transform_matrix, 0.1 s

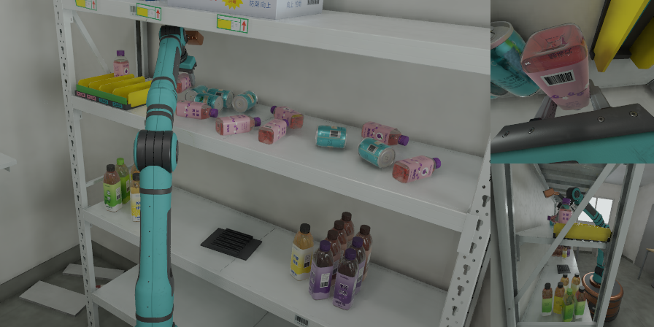R 764 281 577, 53 6 -85, -7 100 3, 52. Base. Camera -874 -625 1043, 85 33 -40, 38 -92 5
matrix: -0.845 -0.067 0.531 0.764 -0.040 0.997 0.062 0.281 -0.534 0.031 -0.845 0.577; gripper: 0.052
base: 0.000 0.000 0.000

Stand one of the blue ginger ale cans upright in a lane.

matrix: -0.842 0.082 0.533 0.717 0.095 0.995 -0.002 0.280 -0.530 0.049 -0.846 0.590; gripper: 0.042
